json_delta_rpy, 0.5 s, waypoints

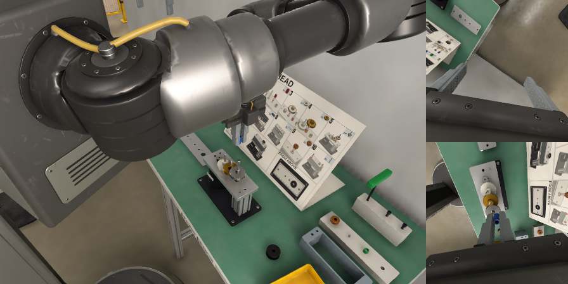R 404 -223 1054, 0 0 -100, 91 -41 0, 11. L 582 189 1256, 0 0 -100, 0 100 0, 110. Base. Camera -92 -473 1554, 61 41 -68, 55 -83 0

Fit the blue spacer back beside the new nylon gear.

{"right": {"position": {"x": -3.3, "y": 36.9, "z": -33.3}, "rotation": {"roll": 0.2, "pitch": 0.1, "yaw": 0.0}, "grip": 0.00}, "left": {"position": {"x": 0.2, "y": -0.8, "z": 0.1}}}
